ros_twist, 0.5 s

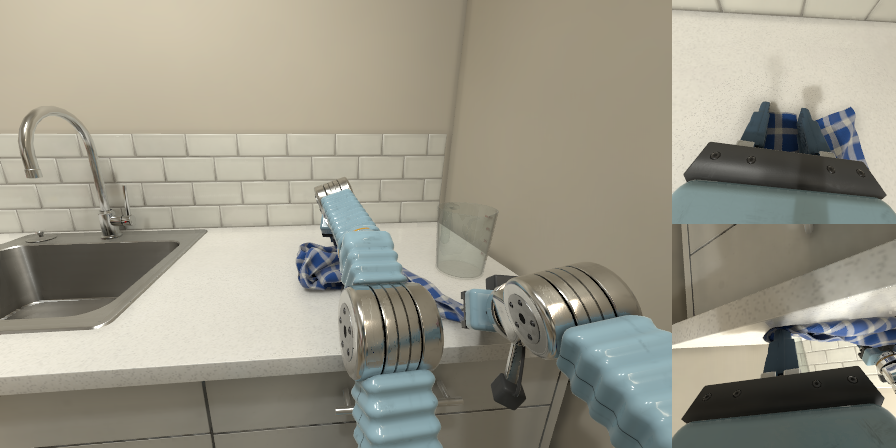R 244 472 931, 21 79 -58, -96 26 0, 0. L 72 830 931, 19 71 -68, 97 -26 0, 40. Camera -21 96 1203, 9 95 -29, 100 -9 0

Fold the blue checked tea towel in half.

right_twist: {linear: {x: 0.000, y: 0.000, z: 0.000}, angular: {x: 0.00, y: 0.00, z: 0.00}}
right_gripper: {position: 0.000}
left_twist: {linear: {x: 0.000, y: 0.005, z: -0.006}, angular: {x: 0.01, y: 0.00, z: 0.00}}
left_gripper: {position: 0.030}
